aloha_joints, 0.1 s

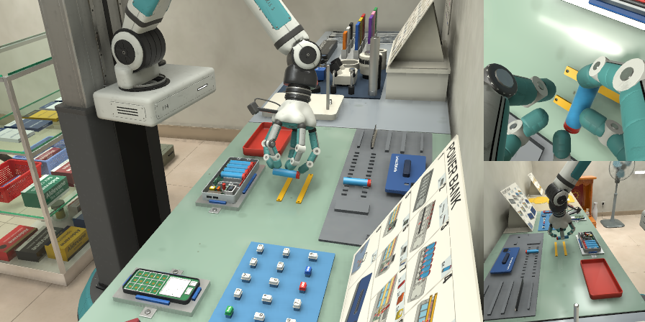R joints -2 29 114 -42 46 -32, 545 -102 837, 1 -48 -88, 42 80 -43, 40, tips 0 -26 144, 33 -14 146, 13 18 143, -23 27 146, -22 -7 143. Torso joints 597. Base. Camera 972 -1015 1343, -46 77 -44, 87 48 -7
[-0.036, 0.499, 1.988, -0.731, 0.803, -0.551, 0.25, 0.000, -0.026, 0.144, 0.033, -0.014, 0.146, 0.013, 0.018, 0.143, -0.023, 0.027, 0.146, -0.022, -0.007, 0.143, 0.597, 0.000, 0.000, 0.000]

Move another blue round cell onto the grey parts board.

[-0.002, 0.576, 1.804, -0.513, 0.814, -0.766, 0.16, 0.000, -0.026, 0.144, 0.023, -0.008, 0.142, 0.013, 0.019, 0.143, -0.014, 0.019, 0.142, -0.023, -0.008, 0.143, 0.597, 0.000, 0.000, 0.000]
